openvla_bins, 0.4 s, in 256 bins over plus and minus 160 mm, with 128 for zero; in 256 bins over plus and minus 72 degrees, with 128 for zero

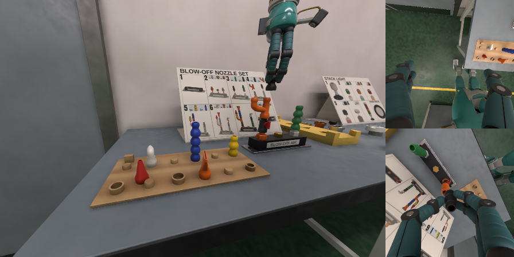R 205 -133 331, -1 97 23, -32 22 -92, 14, tips 0 -17 145, 12 15 146, -12 14 146. L -335 -219 140, 0 97 26, 96 -7 26, 126, tips 0 75 145, 12 -74 147, -12 -74 147. Base. Head -16 15. Camera 162, 0 -97 -26

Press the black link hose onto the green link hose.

197 120 151 127 128 129 0 128 128 128 128 128 128 128 128 128 128 128 128 128 128 128 255 128 128 128 128 128 128 128 128 128 128 128 128 128 128
